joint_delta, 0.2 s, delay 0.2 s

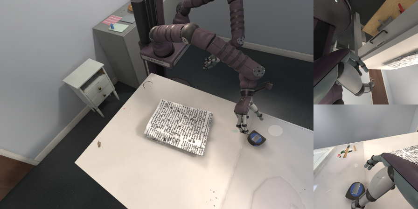R joints 13 54 1 53 98 -57 -29, 802 -491 1015, 65 -25 -72, -36 -93 0, 102, tips 15 -16 140, 24 100 141, 7 100 141, -9 32 70, -22 31 63. L joints -8 56 13 95 44 61 72, 430 -183 1013, -31 -92 23, 42 9 90, 16, tips 15 -19 139, 15 -65 141, 6 -35 80, -9 -32 70, -22 -32 62. Torso joints 594. Camera 664 -994 1754, -40 42 -81, 83 54 -13

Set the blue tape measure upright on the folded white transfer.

R513557503427501517476501t500501500m500500500r500500500l500500499 L500500500500500500500501t500500500i500500500m500500500r500500500l500499500
